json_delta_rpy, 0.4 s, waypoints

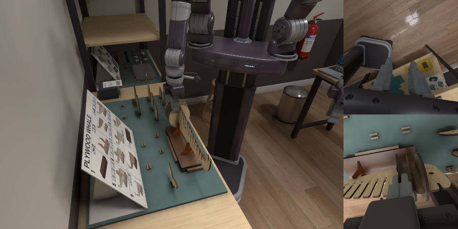R 399 -182 188, 0 0 -100, -77 -64 0, 5. L 287 399 229, 1 -1 -100, 100 0 1, 32. Base. Camera 1098 110 708, -74 -32 -59, -40 92 -1

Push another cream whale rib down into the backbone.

{"right": {"position": {"x": 0.4, "y": 0.8, "z": 0.1}, "rotation": {"roll": 0.0, "pitch": -0.2, "yaw": -0.1}, "grip": 0.21}, "left": {"position": {"x": 0.0, "y": -0.2, "z": 0.1}, "rotation": {"roll": 0.6, "pitch": 0.1, "yaw": 0.0}}, "base": {"forward": 0.0, "left": -0.1, "turn_left": 0.1}}
